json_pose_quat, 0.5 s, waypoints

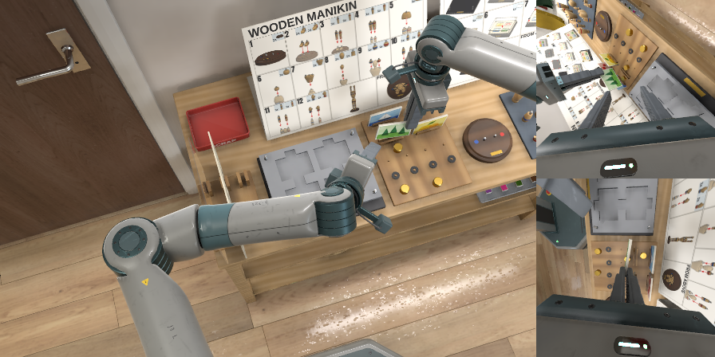R 664 -265 137, -12 6 -99, 98 -12 -13, 4. L 587 -131 165, 51 -50 -71, -50 50 -71, 68. Base. Camera 218 136 1233, 35 -5 -94, -28 -96 -5
{"right": {"position": [0.664, -0.265, 0.137], "rotation": [0.062, -0.749, -0.659, 0.026], "gripper": 0.004}, "left": {"position": [0.587, -0.131, 0.165], "rotation": [0.150, -0.354, 0.853, -0.352], "gripper": 0.068}, "base": [0.000, 0.000, 0.000]}

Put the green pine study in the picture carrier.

{"right": {"position": [0.607, -0.214, 0.154], "rotation": [0.282, -0.842, -0.444, 0.118], "gripper": 0.000}, "left": {"rotation": [0.150, -0.354, 0.853, -0.353]}}
